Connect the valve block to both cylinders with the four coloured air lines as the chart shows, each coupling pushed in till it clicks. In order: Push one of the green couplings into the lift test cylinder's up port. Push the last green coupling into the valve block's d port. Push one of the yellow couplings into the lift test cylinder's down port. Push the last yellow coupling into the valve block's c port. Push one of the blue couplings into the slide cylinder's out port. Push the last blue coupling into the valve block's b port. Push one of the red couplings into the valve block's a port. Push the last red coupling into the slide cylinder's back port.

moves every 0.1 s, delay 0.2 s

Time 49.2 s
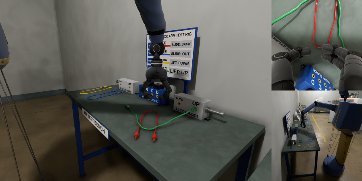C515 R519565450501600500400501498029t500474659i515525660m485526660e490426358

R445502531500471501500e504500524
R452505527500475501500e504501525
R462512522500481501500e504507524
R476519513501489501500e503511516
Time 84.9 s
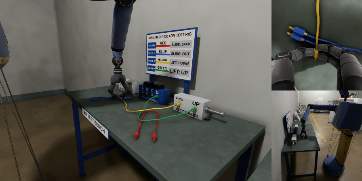C515 R469584518500600501408500461007t500483658i515511660m485513660e487439428

Rt500505498i500497499
hold
Rt500506498i500496498m500495498
Rt500506497
Rt500507497i500495498m500494497
Rm500493497
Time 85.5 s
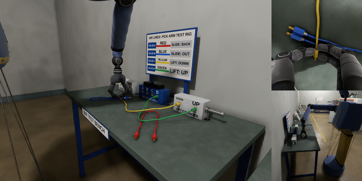C515 R469584518500600501408500461006t500483658i515511660m485514660e487439428

Rt500508496i500494497
hold
Rt500509496i500493497m500492496
R499496500
R499493500t500510495i500492496m500491495e500496501
R499487499500501500500e501491499
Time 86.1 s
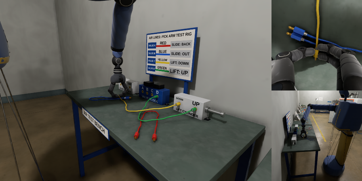C515 R469584518500600501408500461006t500484659i515511660m485514661e487438428

R500480498500503500500t500511494i500491495m500490495
R505472494500506499500
R510465490500510499500t500512493i500490494m500489494
R515462485500515498500
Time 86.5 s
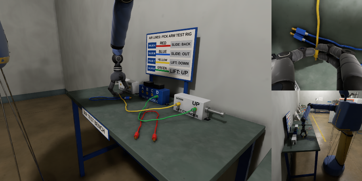C515 R471575516501600501406501466005t500484659i515511661m485514661e488433424

R519463480500520497500
R526472475500525497500t500513492i500488493m500487493e505486470
R531483471499529496500
R535492469498533496500
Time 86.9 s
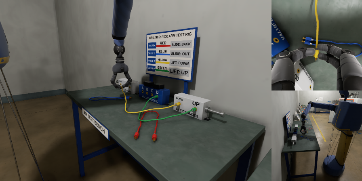C515 R478562509504600501401504490005t500484659i515511661m485514661e491425411

R538498467498536496500t500514492i500487493m500486493
R538503467498536495500e503508481
R535507468497533495500t500515491i500487492m500486492e502509488
R532514474496529496500t500516490i500486491m500485491e501513497
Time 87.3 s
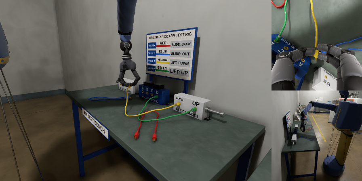C515 R497560493510599495412511547005t500484659i515511661m485513662e493426400

R528520481497524497500e500516504
R522521492498515498500t500517489i500485491m500484491e500517508
R517519502499508499500
R513513507
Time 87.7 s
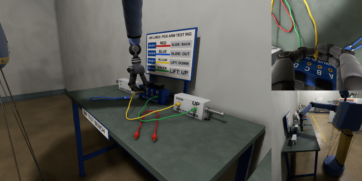C515 R511568484510599488435516574005t500484659i515511661m485513662e493432400

R510508508t500518488i500484490m500483490
R507502507
R503500505t500519488
Rt500520487i500483489m500482489
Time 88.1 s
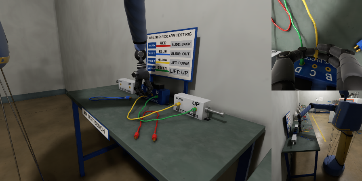C515 R516573487510599487437516576005t500484659i515511661m485513662e492436405

R499498501500500499500
hold
hold
hold
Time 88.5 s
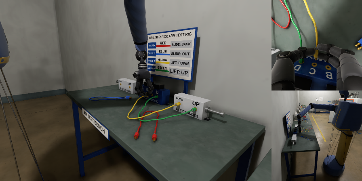C515 R517573488511599487437517576005t500484659i515511661m485513662e492436405

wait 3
R502498502
R505498503500501500500
R507498504500502500500
R507498505
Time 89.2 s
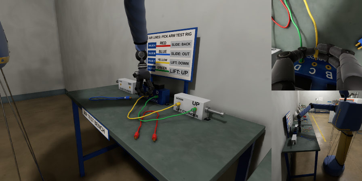C515 R518573488511599487437517576005t500484659i515511661m485513662e492436406

R505499504500501499500
R504500503
R503501503
R502500503
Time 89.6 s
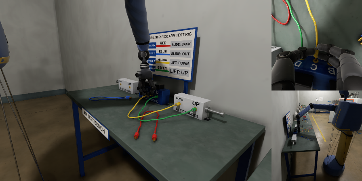C515 R521573490511599487439517578005t500484659i515511661m485513662e492437408

R501499502
R502499502
hold
hold
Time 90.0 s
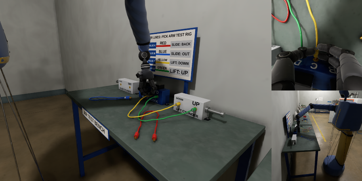C515 R522573491511599487439517577005t500485659i515511661m485513662e492437409

hold
R502499502
R504499504
R505499504500499500500
R505499504
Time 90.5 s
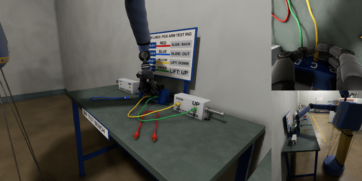C515 R523574492511599487439517577005t500485659i515511661m485513661e492437410

R506499505
R507499506
R507499507
R506499506
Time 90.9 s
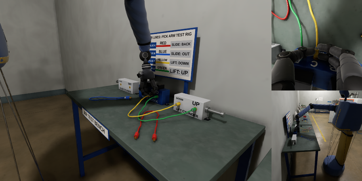C515 R524574492511599487438517577005t500485659i515511661m485513661e491438411

hold
hold
hold
R502498503t500518488i500484490m500484490
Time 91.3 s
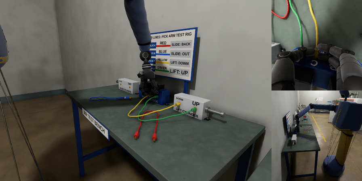C515 R524574492512599487438517576005t500485659i515511661m485513661e491438412

R500498502t500508494i500494494m500493494
R499498501t500497499i500505498m500503498
R499498501499501500500t500493501i500510499m500507499
R498500501496500498500t500493501i500510500m500508500
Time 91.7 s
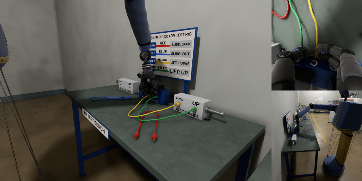C515 R524574492512599487438517576006t500484658i515512660m485514660e492438411

R497501500493500495500i500506501m500508501
R496503500491499493500t500499500m500506501e493500531
R495504499491499493500
R496501499494499495500m500499500
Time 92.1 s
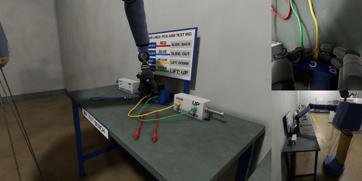C515 R524576492519596478438529573021t500477659i515521660m485523660e490437418

hold
Rm500498500
hold
Rt500504500i500496500m500496500
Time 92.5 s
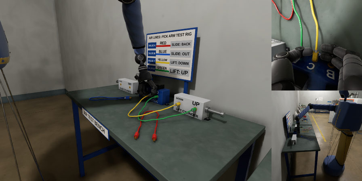C515 R523576491522594475439533572021t500478659i515521660m485521660e489437422

R499499500t500505500i500495500m500495500
Rt500499500i500495500m500495500
R499499500i500495500m500495500
Ri500495500m500495500
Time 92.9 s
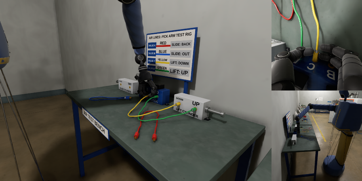C515 R524576491522594475439533572014t500479659i515516660m485516660e489437423

Ri500495500m500499500
Ri500495500m500501500
Ri500495500
Ri500494500
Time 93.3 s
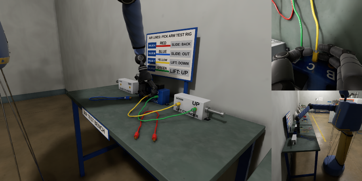C515 R524576491522594475439534572012t500478659i515510661m485515661e489437423

Ri500494500
Ri500494499
Rt500510496i500494496m500494497
Rt500517491i500489492m500488493
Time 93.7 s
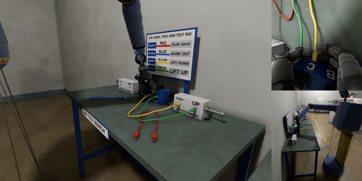C515 R523576492522594475439534572012t500477659i515507661m485515661e489437423

Rt500522487i500484489m500484491
hold
Rt500520489i500485491
hold
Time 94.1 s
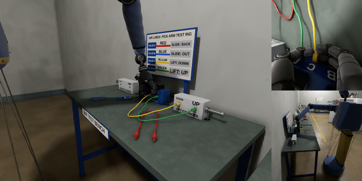C515 R524576491522594475439534572005t500481658i515506659m485513659e489438423

R498497501
Rm500485492
R498497501
hold
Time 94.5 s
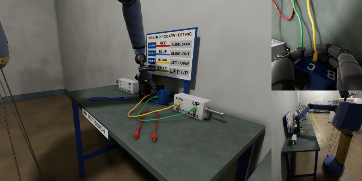C515 R524576491522594475439534572005t500481658i515506659m485513659e489437423

hold
hold
hold
R499497502
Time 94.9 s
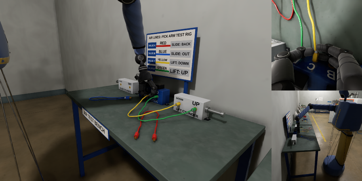C515 R524576491522594475439534572005t500481658i515506659m485513659e489437423

R501497503
R502497504
R503496504
R504497504
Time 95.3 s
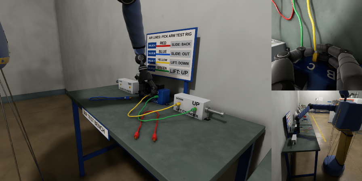C515 R524576492522594475439534572005t500481659i515506659m485512659e489438423

R504497504
hold
hold
hold
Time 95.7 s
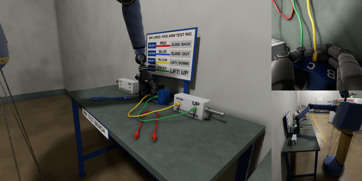C515 R524576492522594475439534572005t500481659i515506659m485512659e489438423

R502496503t500518489i500487493m500487494
R500496502t500508495i500500497m500497497
Rt500496500i500514500m500509500
Rt500492500i500518501m500512501
Rt500492500i500517501m500513502
R498497500i500509501
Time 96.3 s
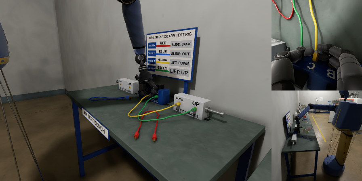C515 R524576492522594475439533572014t500479659i515514659m485517658e489437423

R497494500i500502500m500507501
R495490499t500500499
R490482496503500503500t500501500m500499500
R485475494508501507500m500497500
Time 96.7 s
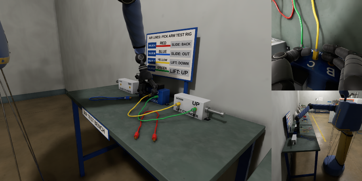C515 R524574492522594475439533572032t500472659i515526660m485529660e489436423

R479474494512503510500
R471478499513506511500e507495454
R462486513511510509500e504502474
R456494528508514506500e501510497
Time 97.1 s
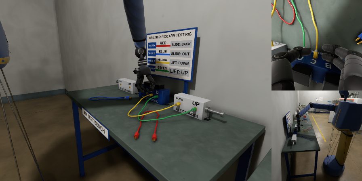C515 R514564491510599489439514578029t500473659i515525660m485526660e492431404

R451500537506516504500e499514512
R449502538505516504500e499515517
R450501538505516503500e498515520
R451502536505516502500e497518521
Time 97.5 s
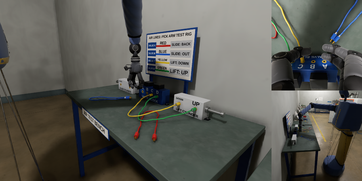C515 R494563505502600498458502591029t500473659i515525660m485526660e492435407

R454503535505515502500e496517519
R459505533505514502500e496516520
R469513524504510501500
R483516514502506500500
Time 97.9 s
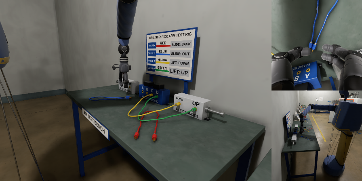C515 R474566521499600505481495598029t500473659i515525660m485526660e490442417

R493513507
R498510502
R500504500501500500500
hold
